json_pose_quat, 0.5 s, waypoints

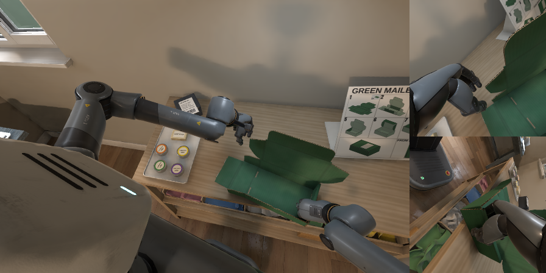R 420 -257 816, 48 -14 -87, -16 96 -24, 2, tips 21 42 122, 25 64 123, 6 58 124, -14 43 57. L 537 45 967, -21 -12 -97, -97 11 20, 34, tips 17 -21 123, 26 -72 125, 6 -72 125, -13 -40 67. Base. Camera 112 -113 1649, 45 36 -82, 44 -89 -15
{"right": {"position": [0.420, -0.257, 0.816], "rotation": [0.238, -0.109, 0.960, -0.100], "gripper": 0.002, "thumb": [0.021, 0.042, 0.122], "index": [0.025, 0.064, 0.123], "middle": [0.006, 0.058, 0.124], "ring": [-0.014, 0.043, 0.057]}, "left": {"position": [0.537, 0.045, 0.967], "rotation": [0.120, 0.666, -0.736, -0.024], "gripper": 0.034, "thumb": [0.017, -0.021, 0.123], "index": [0.026, -0.072, 0.125], "middle": [0.006, -0.072, 0.125], "ring": [-0.013, -0.040, 0.067]}, "base": [0.000, 0.000, 0.000]}

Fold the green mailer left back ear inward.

{"right": {"position": [0.420, -0.258, 0.815], "rotation": [0.237, -0.110, 0.960, -0.103], "gripper": 0.000, "thumb": [0.022, 0.074, 0.103], "index": [0.024, 0.047, 0.117], "middle": [0.006, 0.042, 0.114], "ring": [-0.014, 0.042, 0.058]}, "left": {"position": [0.544, 0.037, 0.853], "rotation": [0.168, 0.630, -0.758, -0.010], "thumb": [0.017, -0.021, 0.124], "index": [0.025, -0.072, 0.125]}, "base": [0.000, 0.000, 0.001]}
